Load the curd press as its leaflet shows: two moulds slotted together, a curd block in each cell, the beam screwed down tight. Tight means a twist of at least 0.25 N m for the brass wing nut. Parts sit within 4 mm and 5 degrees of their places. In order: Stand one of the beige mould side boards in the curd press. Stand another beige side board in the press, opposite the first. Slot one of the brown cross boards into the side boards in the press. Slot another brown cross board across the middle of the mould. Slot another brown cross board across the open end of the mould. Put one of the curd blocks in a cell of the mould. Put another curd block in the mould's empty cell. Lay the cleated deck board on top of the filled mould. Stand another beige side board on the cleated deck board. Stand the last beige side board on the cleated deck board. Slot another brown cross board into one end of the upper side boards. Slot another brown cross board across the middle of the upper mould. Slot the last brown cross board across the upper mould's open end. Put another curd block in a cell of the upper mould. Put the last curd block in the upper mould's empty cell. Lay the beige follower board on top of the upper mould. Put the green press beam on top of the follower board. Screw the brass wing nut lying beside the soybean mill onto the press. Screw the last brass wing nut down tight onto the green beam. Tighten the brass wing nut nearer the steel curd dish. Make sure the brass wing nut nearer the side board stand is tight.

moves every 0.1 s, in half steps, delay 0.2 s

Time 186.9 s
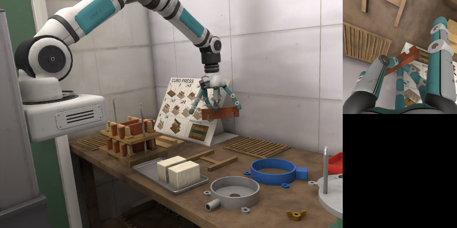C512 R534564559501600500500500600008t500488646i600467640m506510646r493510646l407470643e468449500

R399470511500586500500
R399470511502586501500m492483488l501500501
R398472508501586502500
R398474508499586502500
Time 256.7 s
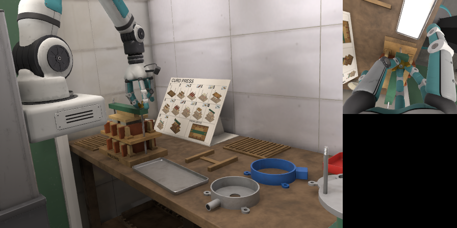C512 R466550536503600498400503505015t500490647i590471645m510516648r490515647l410471645e427416474

R492488498
R486490498t500500499m501501499r499501499
R481494495t500501499m501501500r499501500
R475496478t500501498m502503500r498503500
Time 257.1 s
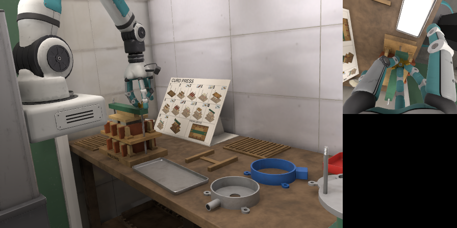C512 R466548536501600500400501505019t500485649i590471645m511516648r490515647l410471645e427416473

R471498465499500502500t500499496i508498496m504505500r496505500l492498496
R459500468t500497494i513496492m505506500r495507500l487496492
R453500489t500494493i513496492m506507499r494508499l484495489
R459498511t500489499i512496492m506508500r494508500l486496490
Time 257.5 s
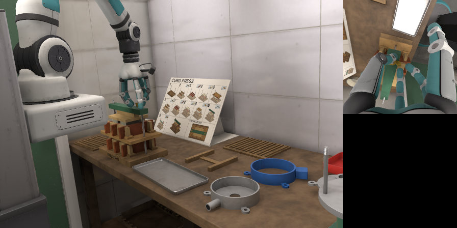C512 R462548533500600500400500505029t500477650i591470645m513519647r488518647l409470645e424415469

R471500529i511496491m504505499r496505500l489497491
R490500541t500498501i508497493m502502500r498502500l493498494
R509500542i506498495m500499500r500499500
R530498533m499498500l496498496
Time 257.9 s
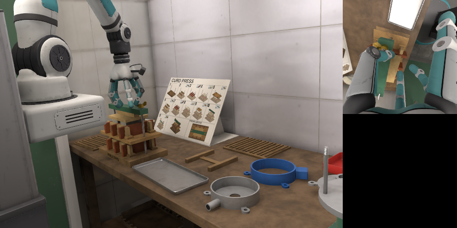C512 R453548535500600500400500505050t500468646i608465633m519527647r481527647l390465632e422414468

R543498516t500499501r501498500
R546500492r501499500l497499497
R541500474t500496502l499500499
R522500459
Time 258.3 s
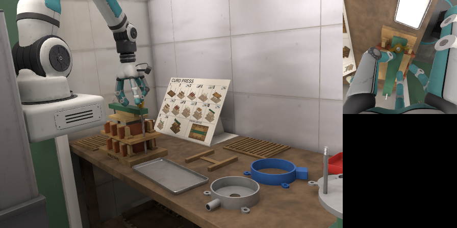C512 R459548541500600500400500505045t500471645i613463629m519525647r481525647l388463630e425416474

R501500452t500496502
R479498457l498499498
R463498471
R456500494
